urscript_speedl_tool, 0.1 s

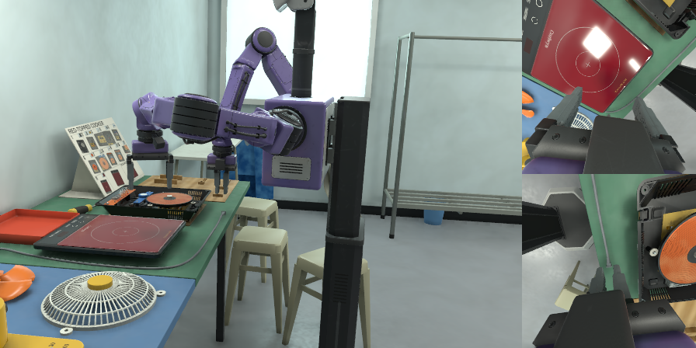R -120 416 1581, 0 100 0, -100 0 8, 18. L -298 332 1297, -1 100 0, 95 0 30, 94. Base. Camera 510, 1 22 98, 100 -4 0

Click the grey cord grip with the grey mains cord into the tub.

speedl(in_tool([0.004, -0.009, 0.060, 0.00, 0.00, 0.00]), a=5) # right
rq_move(208) # right
speedl(in_tool([0.000, 0.000, 0.000, 0.00, 0.00, 0.00]), a=5) # left
rq_move(1) # left
set_base([0.000, 0.000, 0.00])
